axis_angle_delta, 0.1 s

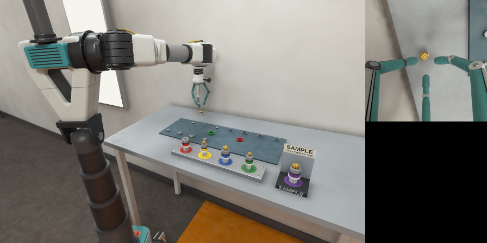R 670 -379 76, 0 0 -100, -44 90 0, 38, tips 0 -26 200, 22 12 199, -22 13 200. Base. Camera -622 -504 561, 89 17 -42, 16 -98 -8

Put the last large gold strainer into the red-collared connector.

position: -0.1 -0.3 -0.1; rotation: 0.76 -0.64 -0.11 0.3; thumb: 0.0 0.0 0.0; index: -0.1 0.0 0.0; middle: 0.0 0.0 0.0
base: 0.1 0.1 0.0
